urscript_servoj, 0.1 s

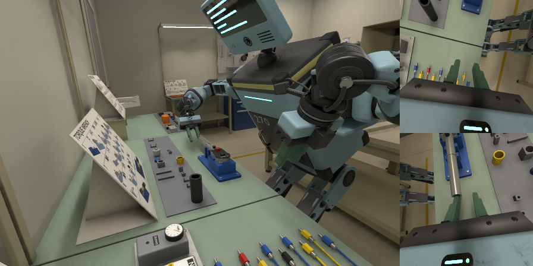R joints 87 90 -70 131 -59 53 -66, 349 -259 57, 0 71 -71, 100 0 0, 30. L joints 114 97 -65 135 124 -83 -49, 315 319 174, 0 -46 -89, -100 0 0, 30. Torso joints 330. Base. Camera 631 651 368, -31 -91 -28, -94 34 -6
servoj([1.5175, 1.5685, -1.2184, 2.2839, -1.0286, 0.9270, -1.1502]) # right
rq_move(186) # right
servoj([1.9837, 1.6952, -1.1286, 2.3636, 2.1610, -1.4435, -0.8608]) # left
rq_move(185) # left
set_torso([0.330])
set_base([0.000, 0.000, 0.0000])

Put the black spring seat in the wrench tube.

servoj([1.5167, 1.5680, -1.2186, 2.2882, -1.0314, 0.9232, -1.1458]) # right
set_base([0.000, 0.000, -0.0002])
